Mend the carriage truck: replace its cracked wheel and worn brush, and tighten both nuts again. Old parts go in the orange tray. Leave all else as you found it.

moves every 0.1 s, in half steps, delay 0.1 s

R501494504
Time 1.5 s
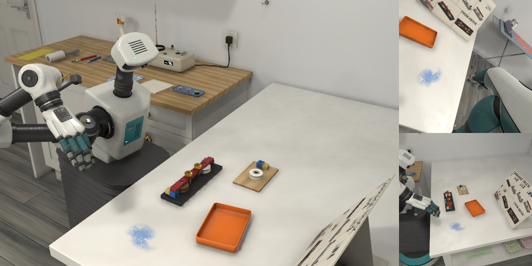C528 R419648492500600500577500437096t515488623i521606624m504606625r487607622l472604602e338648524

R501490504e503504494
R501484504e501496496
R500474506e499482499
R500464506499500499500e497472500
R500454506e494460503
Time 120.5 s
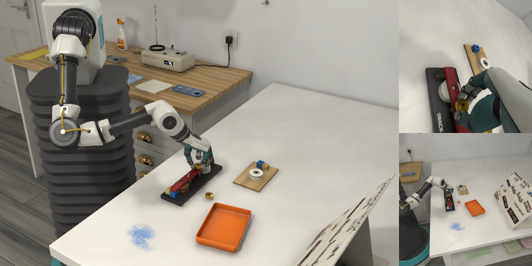C528 R499694555500600500593500536017t515529624i523562625m506561625r490543556l478542551e398655536

R500498500501458501500
R499498499500456500500
R499498499500456500500
R499498499500458500500t498518494
R500498500500458503500
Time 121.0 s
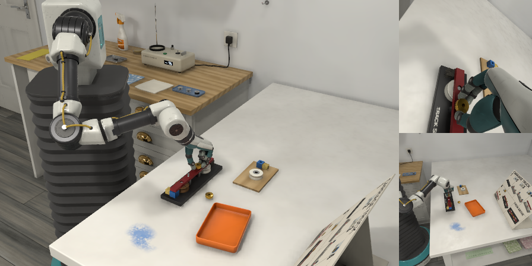C528 R499694555501600500575499567017t515529624i523562625m506561625r490543556l478542551e404651532

R500498500500458503500
R497498500499456501500
R497496500500458500500
R497496500500458500500
R499496499501458501500
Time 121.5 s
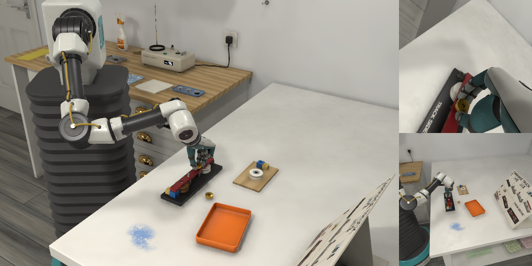C528 R499694555501600500547500588017t514529624i523562625m506561625r490543556l478542551e411651533

R499498499499458501500
R499498499499458501500
R499496499499458501500
R500496500499458501500
R500496500499458501500
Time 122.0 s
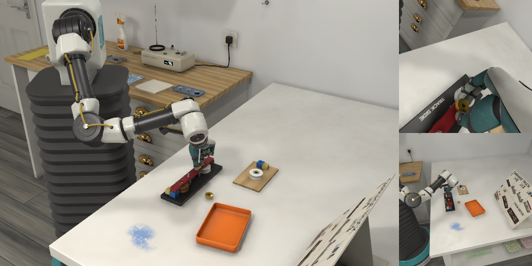C528 R499694555500600501514499599017t514529624i523562625m506561625r490543556l478542551e421652539

R500496500499458501500
R499496499499462501500
R499496499499474501500
hold
hold
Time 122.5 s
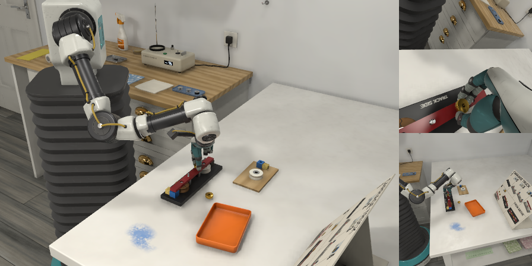C528 R499694555500600501485500599017t514529624i523562625m506561625r490543556l478542551e429653544

Rt501518494m500487494
hold
Rt500509497i499495498m500493497
Rt499500500i499500500m499500500
Rt500498500i500502500m499502500
Rt500496500i500504500m500504500
Rt500490500i500510500m500511500r500499502l500499502
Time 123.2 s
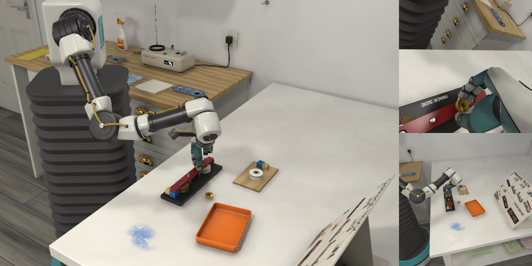C528 R499694555500600500485500599023t514527624i524565626m506565626r490543556l478542551e429653544

Rt501493500i500511499m500512499r501497503l501497503
Ri500506499m500507499r500498506l501498505
Ri500501500m500501500r500499504l500499503
Rl500500502
Rr500500502l500500502
